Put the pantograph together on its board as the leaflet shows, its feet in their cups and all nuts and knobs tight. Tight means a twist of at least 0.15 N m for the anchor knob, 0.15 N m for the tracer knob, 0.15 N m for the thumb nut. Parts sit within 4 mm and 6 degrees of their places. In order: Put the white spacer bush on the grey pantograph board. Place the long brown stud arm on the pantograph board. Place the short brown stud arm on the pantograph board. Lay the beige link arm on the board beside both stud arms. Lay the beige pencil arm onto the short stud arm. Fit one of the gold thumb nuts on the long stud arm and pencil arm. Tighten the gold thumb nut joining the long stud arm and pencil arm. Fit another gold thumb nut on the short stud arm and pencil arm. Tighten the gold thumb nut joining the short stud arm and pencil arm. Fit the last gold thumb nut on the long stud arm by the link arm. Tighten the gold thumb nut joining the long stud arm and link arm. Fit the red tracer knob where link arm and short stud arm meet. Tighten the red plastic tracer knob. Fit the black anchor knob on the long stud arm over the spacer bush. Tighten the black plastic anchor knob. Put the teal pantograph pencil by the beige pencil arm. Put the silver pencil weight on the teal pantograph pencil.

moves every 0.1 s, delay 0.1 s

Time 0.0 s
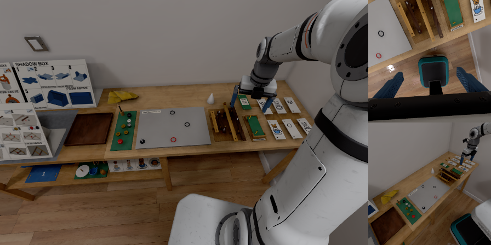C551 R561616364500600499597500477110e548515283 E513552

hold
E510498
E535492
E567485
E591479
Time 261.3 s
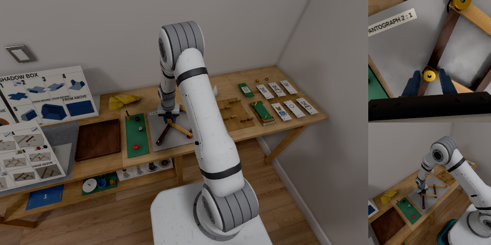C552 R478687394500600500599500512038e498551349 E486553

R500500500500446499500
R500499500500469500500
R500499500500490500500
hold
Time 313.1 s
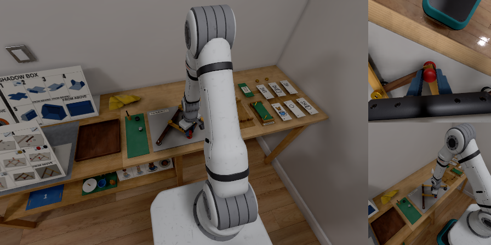C552 R507686377500600500428500430026e513541345 E486553

hold
hold
hold
hold
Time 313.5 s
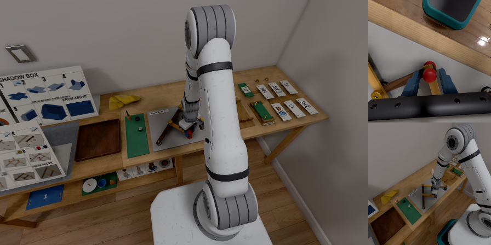C552 R507686377500600500428500430041e513541345 E486553

hold
R500500500500493500500
R500500500500470500500
R500500500500449500500
R500499500500441500500
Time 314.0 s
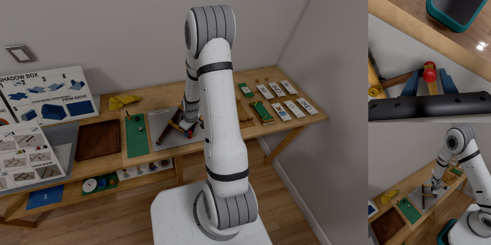C552 R507686377500600500442500418041e513541345 E486553

R500499500500440500500
R500500500500439500500
R500500500500439500500
R500500500500439500500
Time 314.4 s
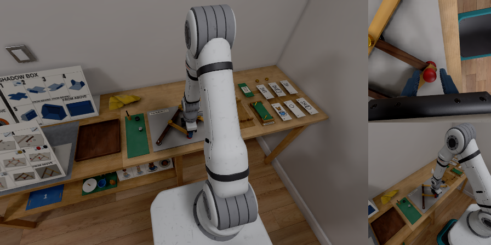C552 R506686377500600500527500404041e513541345 E486553

R500500500500439500500
R500500499500439500500
R500500500500440500500
R500499500500440500500
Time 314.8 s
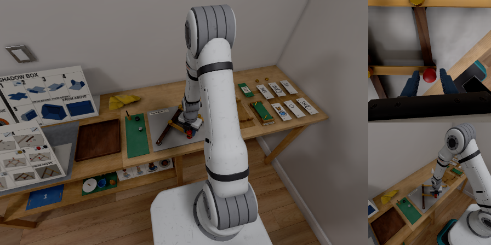C552 R506686376500600500592500461041e513541345 E486553

R500499500500439500500
R500500500500439500500
R500500500500446500500
R500500500500469500500
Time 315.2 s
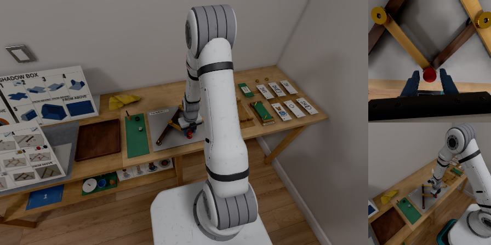C552 R506686375500600500588500547041e513541345 E486553

R500500500500490500500
hold
hold
hold
R500499500500500500494
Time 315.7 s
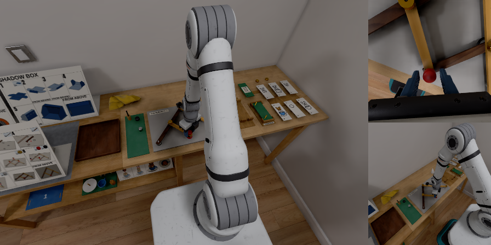C552 R506686375500600500572500570041e513541345 E486553

hold
hold
R500500500500500500494
hold
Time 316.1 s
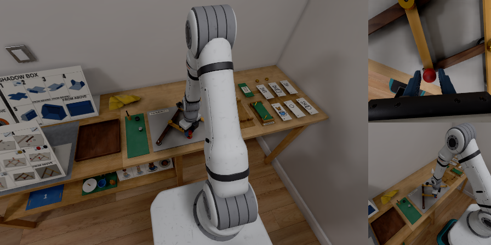C552 R506686375500600500572500570031e513541345 E486553

R500500499500500500494
hold
R500500500500500500494
hold
R500500500500500500494
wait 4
R500500500500505500500
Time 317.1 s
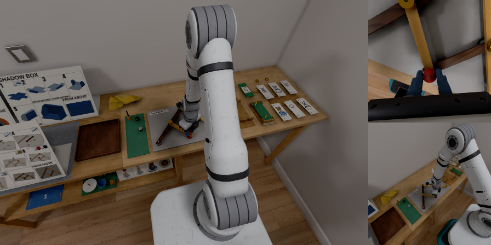C552 R506686375500600500572500570026e513541345 E486553

R501500500500520500500
R501500500500534500500
R500500500500540500500
R500500499500540500500
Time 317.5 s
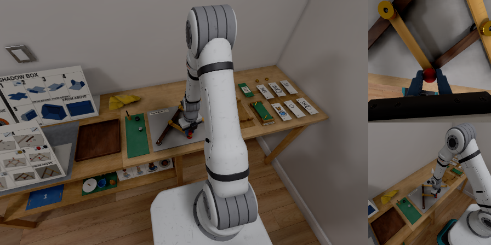C552 R506686375500600500591500541026e514541345 E486553

R500500499500540500500
R500500499500540500500
R500500500500540500500
R501500500500540500500
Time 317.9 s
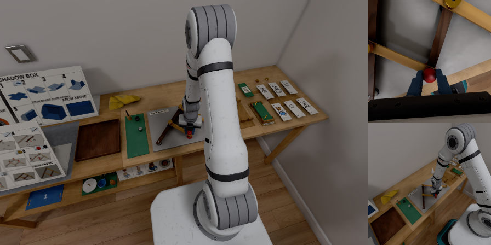C552 R506686376500600500599500483026e513541345 E486553

R501500500500541500500
R500500500500541500500
R500500500500540500500
R500500500500540500500
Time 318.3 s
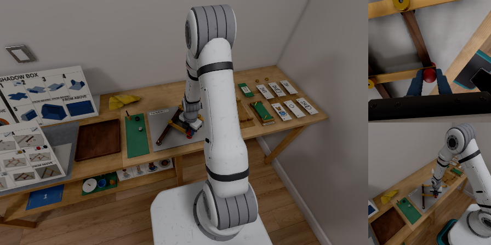C552 R506686376500600500572500431026e513541345 E486553

R500500500500540500500
R500500499500541500500
R500500499500541500500
R500500499500540500500
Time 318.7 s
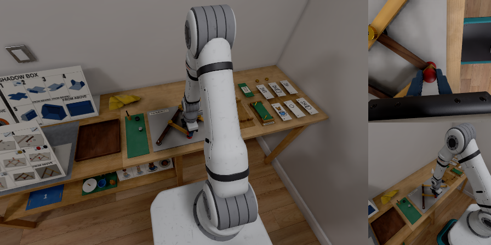C552 R506686377500600500520500402026e513541345 E486553

R500500500500540501500
R500500500500540501500
R500500500500541500500
R500500500500541500500
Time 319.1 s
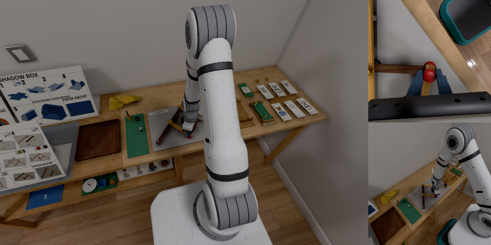C552 R507686377499600500462500408026e513541345 E486553

R500500500500535500500
R500500500500520500500
hold
R500500500500501500500
